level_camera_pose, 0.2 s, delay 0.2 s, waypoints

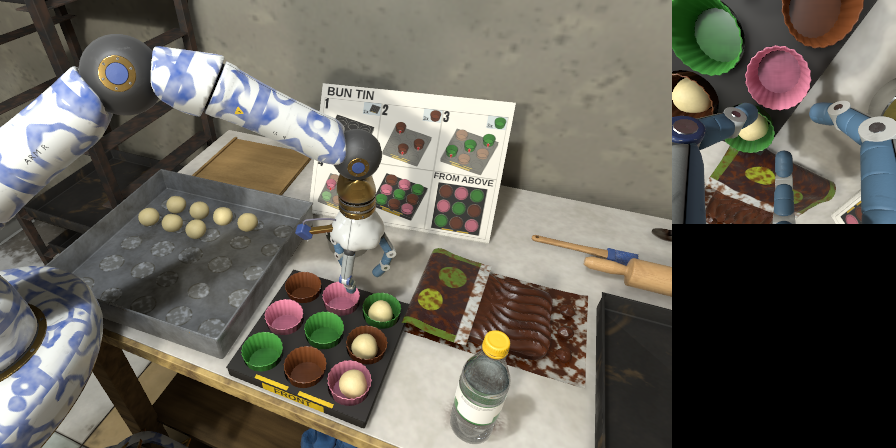R 23 618 596, 1 100 1, 36 -1 93, 53, tips 0 -35 146, 30 17 146, -30 17 146. Base. Camera 706, -2 64 77, 100 3 0
R506655399501600501536499593053t500500500i500500500m500500500 B500500500

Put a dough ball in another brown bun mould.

R488654416501600500536499593054
